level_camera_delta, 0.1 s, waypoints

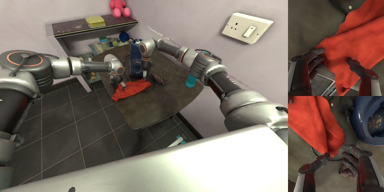R 15 517 577, 0 100 0, 22 0 98, 30, tips 0 -25 145, 23 23 147, 0 23 147, -23 22 146. L -194 578 511, 0 100 1, 87 0 -49, 58, tips 0 36 144, 23 -37 146, 0 -40 146, -23 -38 146. Base. Head -12 53. Camera 597, 0 80 60, 100 0 0

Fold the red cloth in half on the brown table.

R500500500500500500501t500500501i500500500m500500500r500500500 L498501501500501500486t500492499i500506500m500507500r500504500 B500501500 E498500
